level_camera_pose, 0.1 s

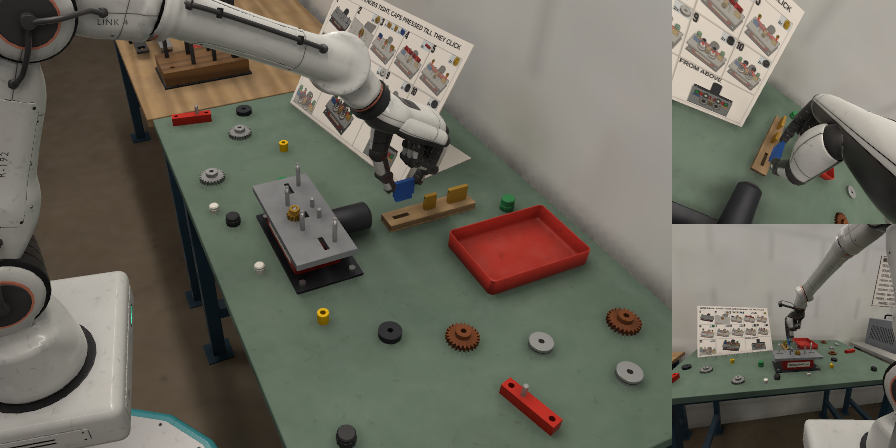R 122 655 922, 2 100 1, 92 -3 40, 19, tips 21 38 177, 22 94 178, 9 64 89, -15 61 79, -32 59 72. Base. Camera 755, 0 64 77, 100 0 0
R531664481502600501592497540019t500500500i500500500m500500500r500500500l500500500 B500500500

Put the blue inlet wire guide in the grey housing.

R531658480502600501592497540004t501515497i502485496m500499500l501500500
